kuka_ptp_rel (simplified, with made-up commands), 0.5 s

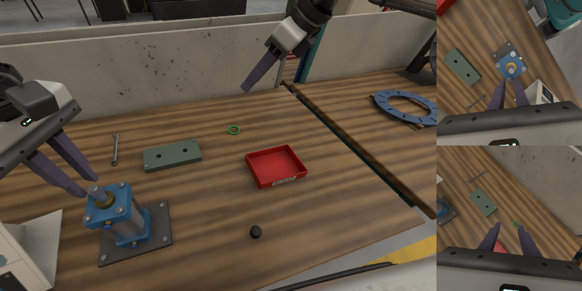R joints 114 51 -99 94 -73 68 -3, 566 -193 261, 35 35 -87, 71 -70 0, 50. L joints 102 50 -80 121 106 -102 -40, 361 189 212, 0 0 -100, -92 40 0, 22. Torso joints 372. Base. Camera 147 -16 500, 66 -14 -74, -20 -98 0

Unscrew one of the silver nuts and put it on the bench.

L: PTP_REL {A1 -1.29, A2 0.22, A3 -0.47, A4 0.62, A5 -1.42, A6 0.87, A7 0.04}
